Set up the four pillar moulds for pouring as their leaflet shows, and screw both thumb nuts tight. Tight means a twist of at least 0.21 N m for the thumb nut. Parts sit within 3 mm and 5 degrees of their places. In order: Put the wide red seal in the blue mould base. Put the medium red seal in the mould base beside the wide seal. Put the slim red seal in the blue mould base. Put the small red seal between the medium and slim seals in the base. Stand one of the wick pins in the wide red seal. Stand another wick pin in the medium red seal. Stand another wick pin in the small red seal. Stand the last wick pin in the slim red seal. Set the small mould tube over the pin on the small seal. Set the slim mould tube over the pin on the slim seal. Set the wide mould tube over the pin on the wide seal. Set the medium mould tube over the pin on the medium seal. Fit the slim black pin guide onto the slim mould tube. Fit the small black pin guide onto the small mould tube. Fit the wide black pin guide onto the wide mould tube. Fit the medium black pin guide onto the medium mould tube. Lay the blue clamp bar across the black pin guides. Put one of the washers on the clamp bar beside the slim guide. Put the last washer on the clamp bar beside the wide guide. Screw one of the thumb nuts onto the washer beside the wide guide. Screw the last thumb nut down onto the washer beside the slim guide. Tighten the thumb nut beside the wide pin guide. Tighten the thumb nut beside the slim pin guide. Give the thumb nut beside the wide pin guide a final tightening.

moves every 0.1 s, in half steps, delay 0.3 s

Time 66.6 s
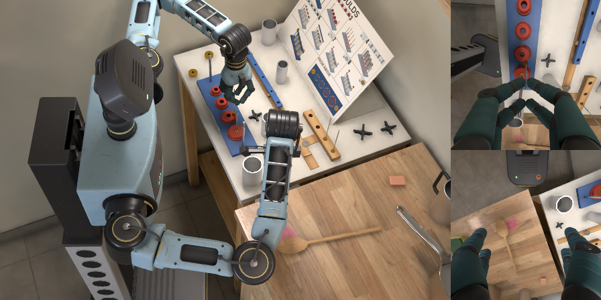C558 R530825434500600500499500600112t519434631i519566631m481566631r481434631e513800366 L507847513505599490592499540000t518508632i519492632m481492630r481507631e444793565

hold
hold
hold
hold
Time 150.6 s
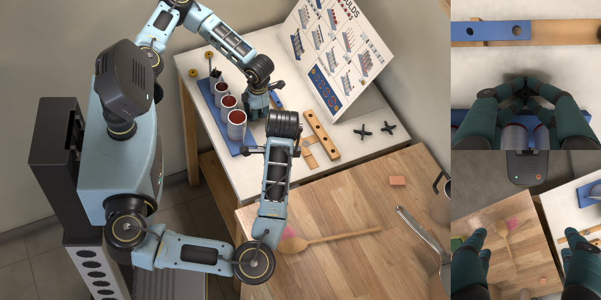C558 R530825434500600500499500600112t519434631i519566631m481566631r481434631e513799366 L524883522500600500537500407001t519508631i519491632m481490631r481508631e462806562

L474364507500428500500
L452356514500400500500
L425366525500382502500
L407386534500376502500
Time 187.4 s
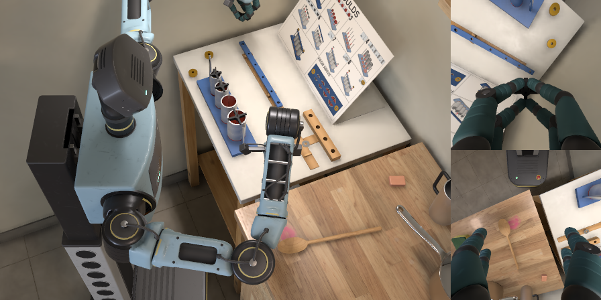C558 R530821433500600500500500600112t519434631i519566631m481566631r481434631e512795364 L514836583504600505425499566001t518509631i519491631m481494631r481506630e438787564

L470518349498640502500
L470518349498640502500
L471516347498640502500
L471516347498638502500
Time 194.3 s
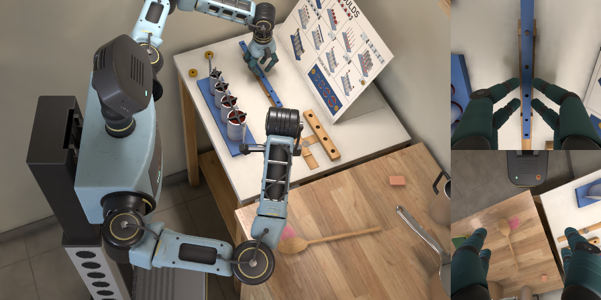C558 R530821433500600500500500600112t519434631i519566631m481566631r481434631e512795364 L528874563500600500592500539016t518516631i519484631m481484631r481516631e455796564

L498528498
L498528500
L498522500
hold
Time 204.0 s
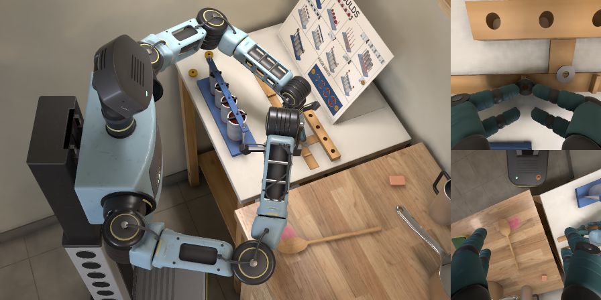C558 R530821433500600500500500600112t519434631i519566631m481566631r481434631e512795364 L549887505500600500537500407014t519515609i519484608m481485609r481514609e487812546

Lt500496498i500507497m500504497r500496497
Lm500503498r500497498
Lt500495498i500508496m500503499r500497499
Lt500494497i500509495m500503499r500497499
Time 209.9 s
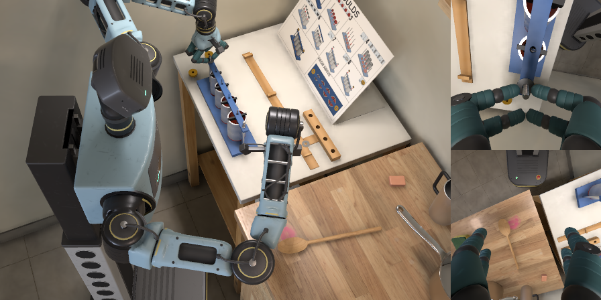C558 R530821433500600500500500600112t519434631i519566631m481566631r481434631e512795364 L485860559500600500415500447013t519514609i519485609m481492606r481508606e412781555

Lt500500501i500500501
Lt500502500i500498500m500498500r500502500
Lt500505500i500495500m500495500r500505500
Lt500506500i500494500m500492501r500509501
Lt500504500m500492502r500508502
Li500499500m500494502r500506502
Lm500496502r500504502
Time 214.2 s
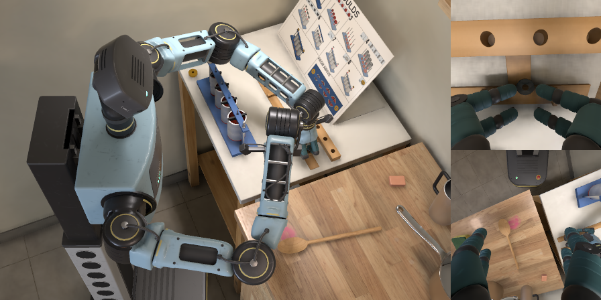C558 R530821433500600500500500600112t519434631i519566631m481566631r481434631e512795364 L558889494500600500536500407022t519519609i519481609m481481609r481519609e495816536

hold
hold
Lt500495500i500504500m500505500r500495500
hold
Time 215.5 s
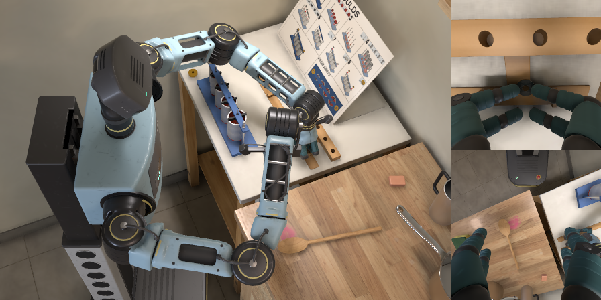C558 R530821432500600500500500600112t519434631i519566631m481566631r481434631e512795364 L558889494501600500537500407013t519514609i519485608m481488608r481512608e495816535

L496498499
L496488499
L496478501
L498470500
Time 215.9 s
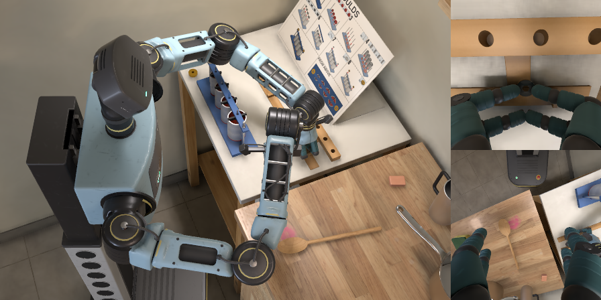C558 R530821432500600500500500600112t519434631i519566631m481566631r481434631e512795364 L558889494501600500537500407013t519514608i519485608m481493604r481507605e495816535

L496472499
hold
L498490500t500495498i500509495r500499500
hold
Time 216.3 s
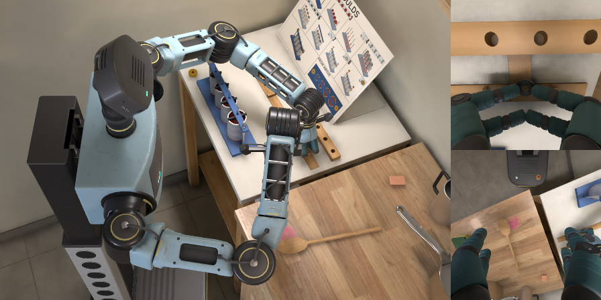C558 R530821433500600500500500600112t519434631i519566631m481566631r481434631e512795364 L558886494500600500537500407013t519514608i519485609m481493605r481507605e495815536

hold
hold
L496474499500492500500
L492446498500482500500
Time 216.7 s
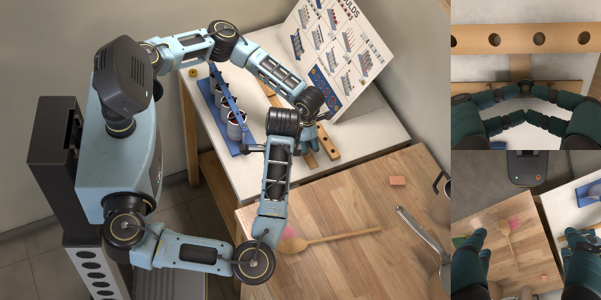C558 R530821432500600500500500600112t519434631i519566631m481566631r481434631e512795364 L558885494500600500537500407013t519514609i519485609m481493605r481507605e495815537

L473410494500464500500m500501500r500499500
L447386491500444500500
L409380487500420500500i500508495
L375386482500400500500t500496498i500505497m500502500
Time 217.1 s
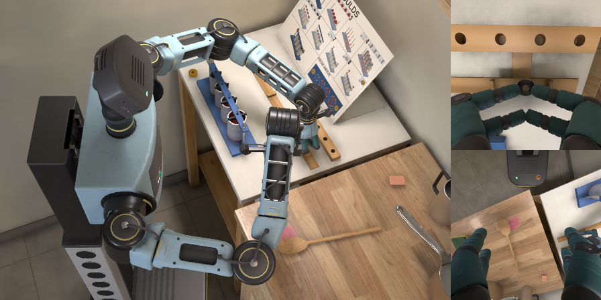C558 R530821432500600500500500600112t519434631i519566631m481566631r481434631e512795364 L557880494500600500542500409013t519514609i519485609m481493605r481507605e495814537

L349396481500380502500t500502503i500497504m500495504r500505504
L337404478500366502500
L341418479499366504500
L355436480499376504500
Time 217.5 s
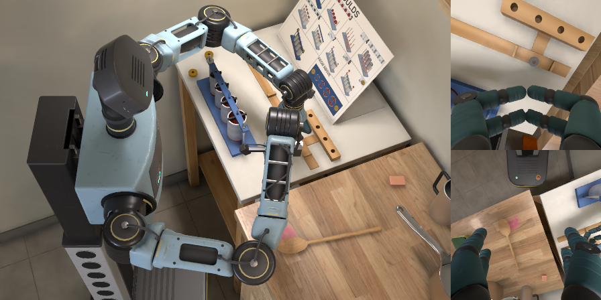C558 R530821433500600500500500600112t519434631i519566631m481566631r481434631e512795364 L544863492502600499575498434000t519509606i519493605m481493605r481507606e489808545

L389474485499404506500
L427506489499434506500
L460520494501462504500
hold
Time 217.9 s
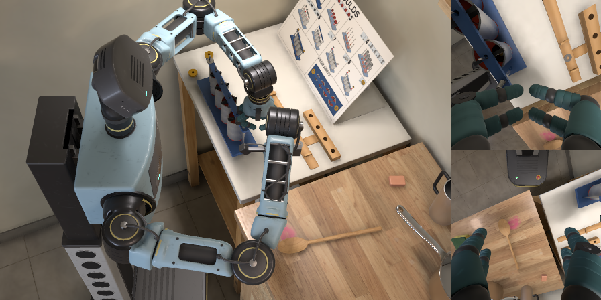C558 R530821433500600500500500600112t519434631i519566631m481566631r481434631e512795364 L520850489503600500600497497006t519512609i519489609m481488609r481511609e480804553

L492506498500492502500
hold
hold
hold
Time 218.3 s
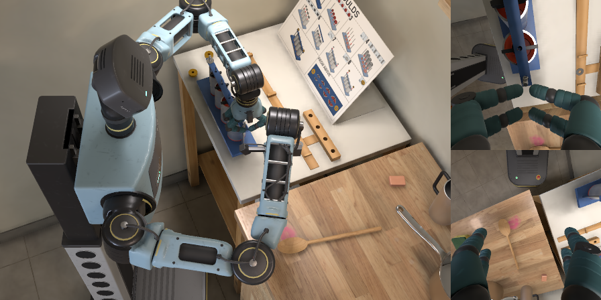C558 R530821433500600500500500600112t519434631i519566631m481566631r481434631e512795364 L514852489501600500598499519007t519512609i519489609m481488609r481511609e477805555

L515494499500516500500t500506500i500494500m500494500r500506500
L535490501502536500500t500507500i500492500m500493500r500508500
L569502504502570500500e533500480
L596518510502600500500
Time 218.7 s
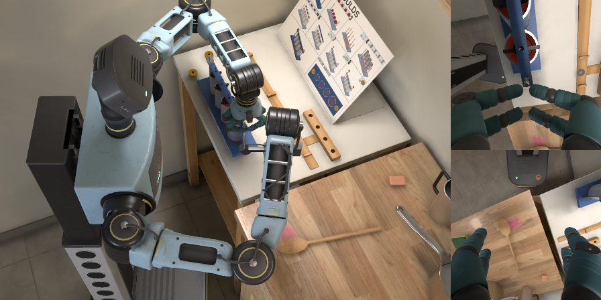C558 R530821433500600500500500600112t519434631i519566631m481566631r481434631e512795364 L514852489501600500598499520007t519512609i519489609m481488609r481512609e477805555

L618534514500618500500
L629546517500624498500m500499500
L631564517498620498500
L627582517499612496500
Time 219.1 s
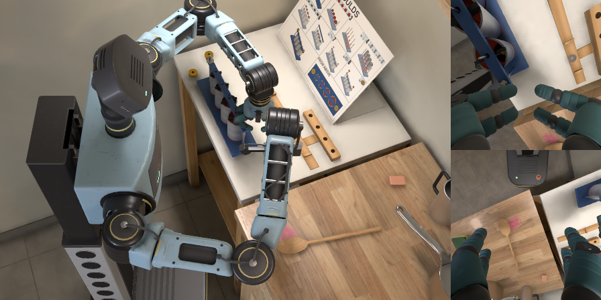C558 R530821433500600500500500600112t519434631i519566631m481566631r481434631e512795364 L525853490500600500599500483021t519519609i519481609m481482609r481519609e481805553

L605604514501600496500
L577616512501588496500
L543610507501568496500
L520592502501546496500
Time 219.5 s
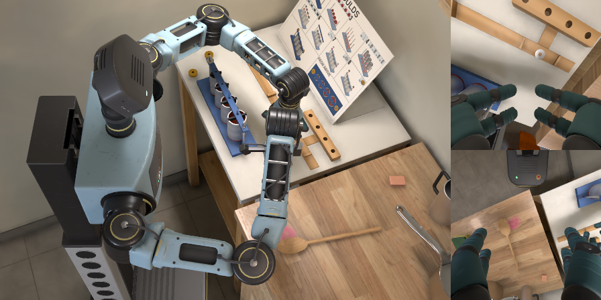C558 R530821433500600500500500600112t519434631i519566631m481566631r481434631e512795364 L545863492498600499569501428022t519519609i519481609m481481609r481519609e489808546

L506558499501526494500
L500532500
hold
hold
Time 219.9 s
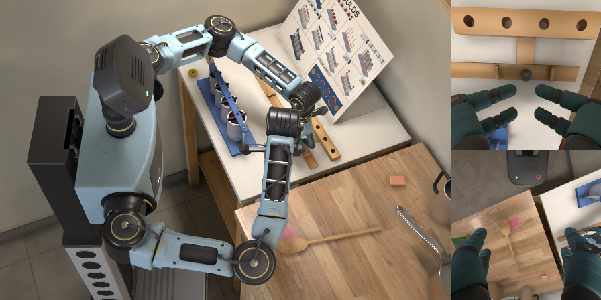C558 R530821433500600500500500600112t519434631i519566631m481566631r481434631e512795364 L553880493498600500540500408022t519519609i519481609m481481609r481519609e493813540

hold
hold
L496514499
L496528499
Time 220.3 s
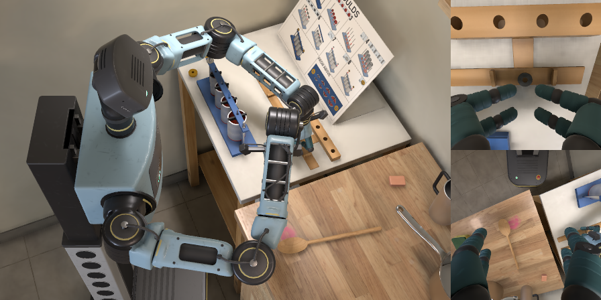C558 R530821433500600500500500600112t519434631i519566631m481566631r481434631e512795364 L553882493500600500537500407022t519519609i519481609m481481609r481519609e493814539

L496538499
L496538499
L498526500
L498514500
hold
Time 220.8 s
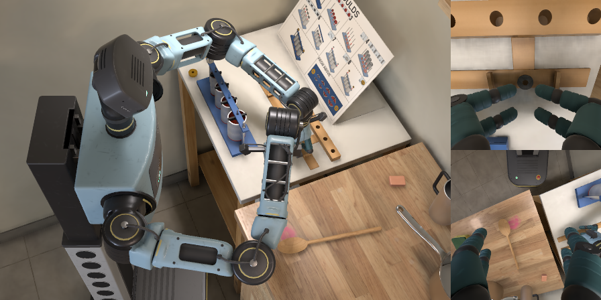C558 R530821433500600500500500600112t519434631i519566631m481566631r481434631e512795364 L553886493500600500537500407022t519519609i519481609m481481609r481519609e493816539

Lt500501500
hold
hold
Lt500496501i500504501m500505500r500495500
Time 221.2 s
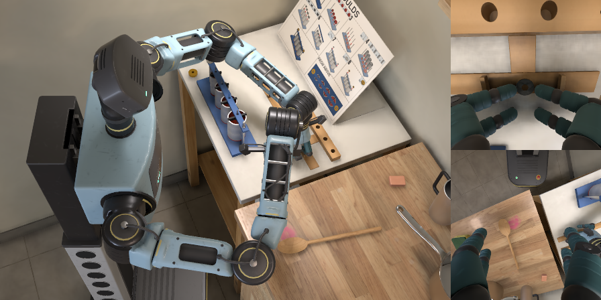C558 R530821432500600500500500600112t519434631i519566631m481566631r481434631e512795364 L553889493501600500537500407021t519518609i519481609m481481609r481519609e493817538

hold
L496502499500500502500t500496501i500504501m500505500r500495500
Lt500496500i500505500m500505500r500495500
Lt500499500i500502499m500502499r500498499
Lt500497498i500506497m500505497r500495497
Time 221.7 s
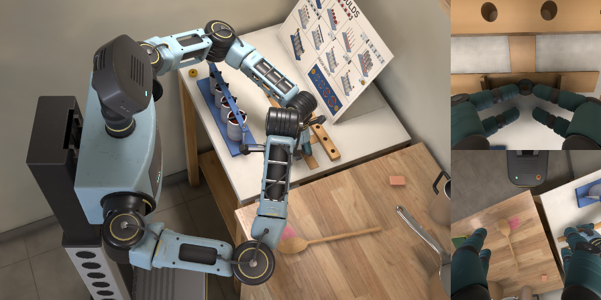C558 R530821432500600500500500600112t519434631i519566631m481566631r481434631e512795364 L553889493501600500537500407015t519515609i519484609m481484609r481516609e493817538

L498504500t500495497i500508495m500507495r500493495
Lt500494496
Lt500494497i500509495
hold
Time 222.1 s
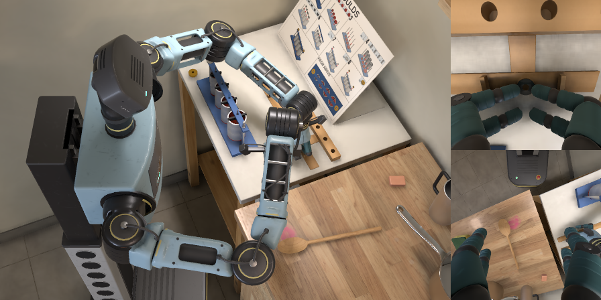C558 R530821432500600500500500600112t519434631i519566631m481566631r481434631e512795364 L553889493500600500537500407013t519514609i519485609m481489608r481512608e493817538

Lm500501500
L498498500
L498488500
L498480500
L498470500
L496472499
L496480499i500509495r500499500
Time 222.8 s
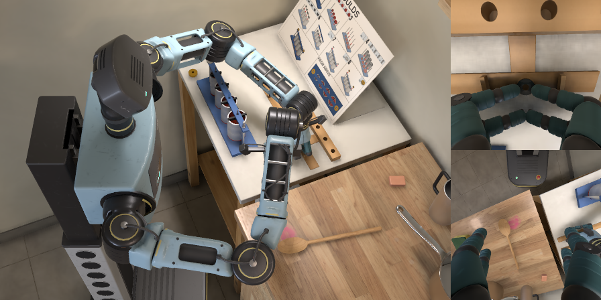C558 R530821432500600500500500600112t519434631i519566631m481566631r481434631e512795364 L553889493500600500537500407013t519514609i519485609m481493605r481507605e493817538

Lt500495497m500500501
Li500508495r500500501
hold
hold
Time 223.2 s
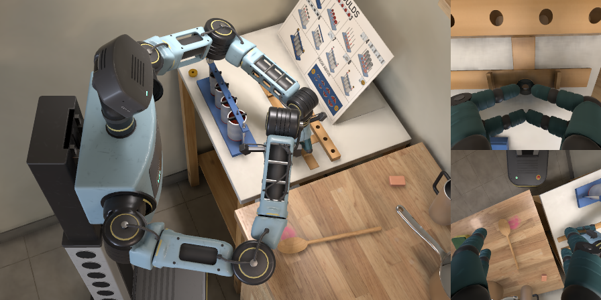C558 R530821433500600500500500600112t519434631i519566631m481566631r481434631e512795364 L553885494500600500537500407013t519514609i519485609m481493605r481507605e492815539

Lt500496498
L496484497500496500500m500499500
L496460497500486500500i500507495r500501500
L489432496500472500500
L475408495500458500500
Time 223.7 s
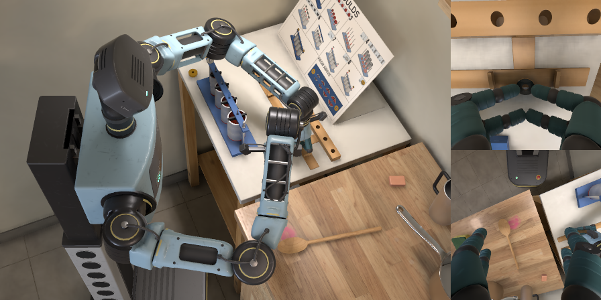C558 R530821433500600500500500600112t519434631i519566631m481566631r481434631e512795364 L553884494500600500537500407013t519514609i519485610m481493606r481508606e493815539

L453398492500446500500
L431398490500440500500
L413410488500430500500
L401420485500414502500
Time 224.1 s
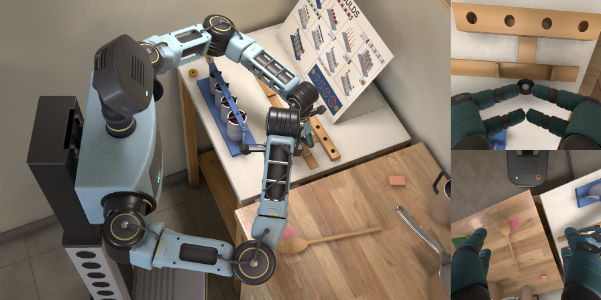C558 R530821432500600500500500600112t519434631i519566631m481566631r481434631e512795364 L552876493500600500548500412013t519514609i519485610m481492606r481508606e492813541

L393430486500400502500e464474537
L387434484499390504500
L387436484499390504500
L387442484499392504500
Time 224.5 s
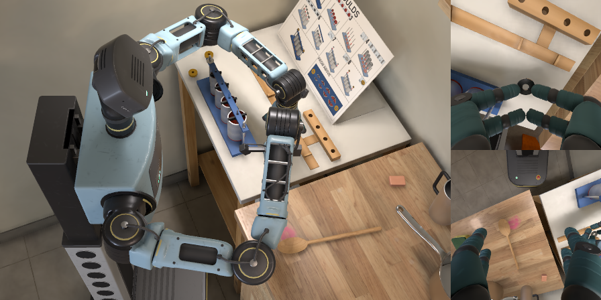C558 R530821433500600500500500600112t519434631i519566631m481566631r481434631e512795364 L540862492502600499575498434013t519514609i519485609m481492606r481508606e487808547

L401462485501408504500
L427494489501428504500
L455514493501452504500
L478518495
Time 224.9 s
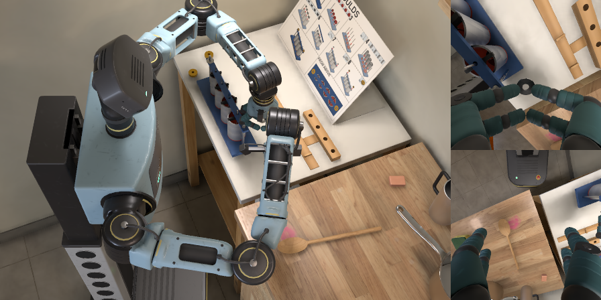C558 R530821433500600500500500600112t519434631i519566631m481566631r481434631e512795364 L523852489502600499599498486013t519514609i519485609m481492606r481508606e481804553

L490510498500488502500
hold
hold
L496500497
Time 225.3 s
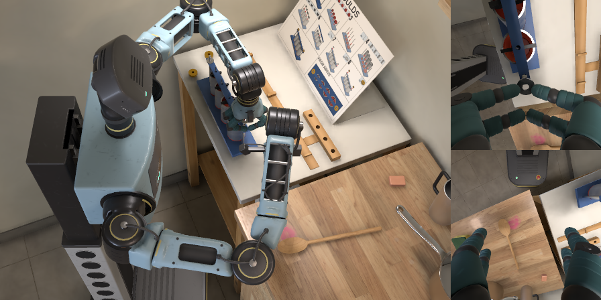C558 R530821433500600500500500600112t519434631i519566631m481566631r481434631e512795364 L514852488501600500598499518013t519514609i519485609m481492606r481508606e478804555

hold
L498502498
L498508498
L498514498
L496516497
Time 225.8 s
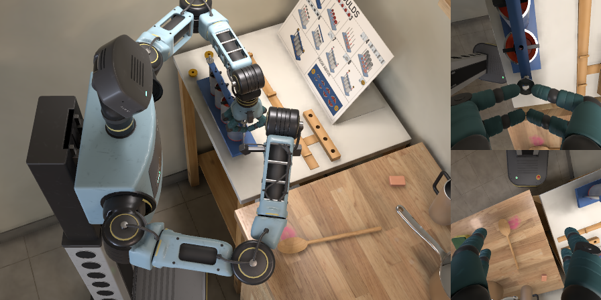C558 R530821433500600500500500600112t519434631i519566631m481566631r481434631e512795364 L514852488500600500598500520013t519514609i519485609m481492606r481508606e478804555

L496518497
L496522499
L496526499
L496528499
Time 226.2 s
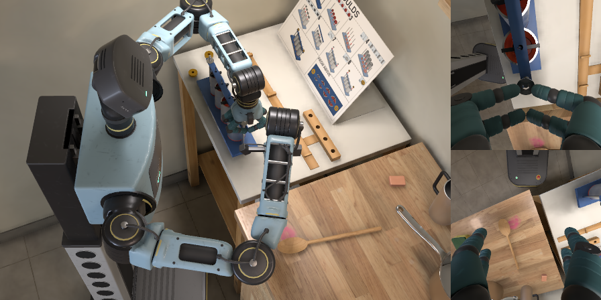C558 R530821433500600500500500600112t519434631i519566631m481566631r481434631e512795364 L514854488500600500598500520013t519514609i519485609m481492606r481508606e478805555

L496524497
hold
hold
hold
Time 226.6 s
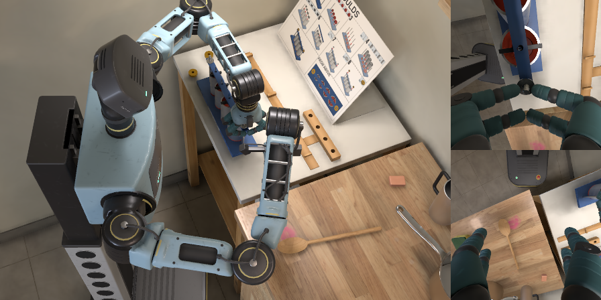C558 R530821433500600500500500600112t519434631i519566631m481566631r481434631e512795364 L514858488500600500598500520013t519514609i519485609m481492606r481508606e477806555

hold
Lt500497500i500506498m500499502r500501502
Lt500508512i500495511m500488515r500512515
Lt500527521i500473522m500466525r500534525
Lt500543521i500456522m500452523r500548523
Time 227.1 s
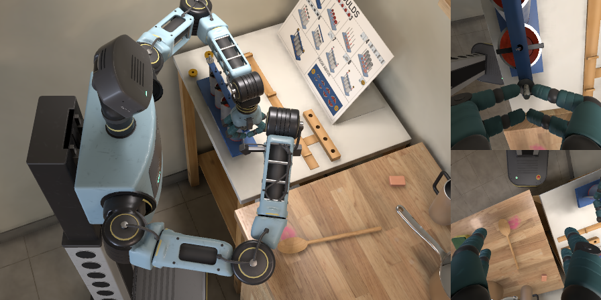C558 R530821433500600500500500600112t519434631i519566631m481566631r481434631e512795364 L514860488500600500598500520013t519514609i519485609m481492606r481508606e477807555

L500508500t500545512i500456514m500455513r500545513
Lm500470503
Lt500513499
Lt500504499i500491498m500491498r500509498
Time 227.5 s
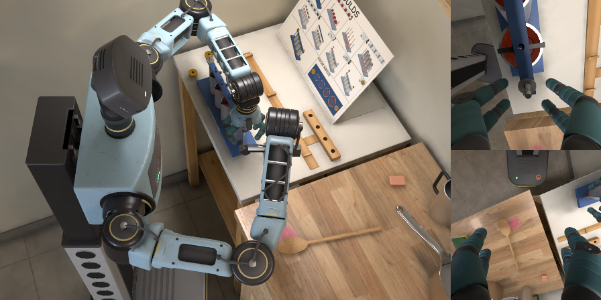C558 R530821432500600500500500600112t519434631i519566631m481566631r481434631e512795364 L514860488500600500598500520071t519545631i519458631m481459632r481542632e477807554

L496498497i500494499r500505499
L498486498t500488500i500510499m500510499r500490499
L498462498i500512500m500511500r500489500
L499432516500498500500t500488500m500511500r500489500
